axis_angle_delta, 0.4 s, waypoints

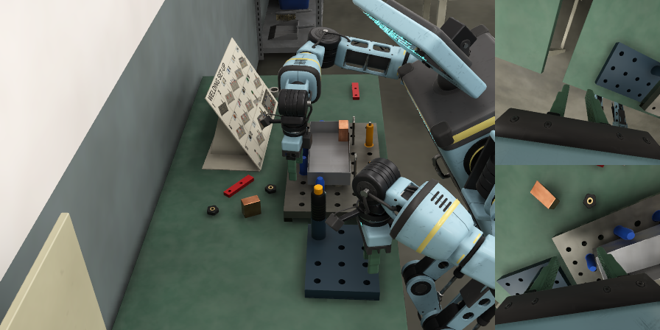R 493 -71 144, 0 0 -100, -32 -95 0, 72. L 391 401 236, 1 0 -100, 0 -100 0, 31. Base. Camera 631 1303 1165, 0 -81 -59, -100 6 -7

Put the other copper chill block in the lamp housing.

right position: 0.0 -0.1 0.0; rotation: 0.98 -0.18 -0.01 0.1
left position: 0.1 -0.1 0.1; rotation: -0.61 0.76 0.25 0.4
base: 0.6 1.0 0.5
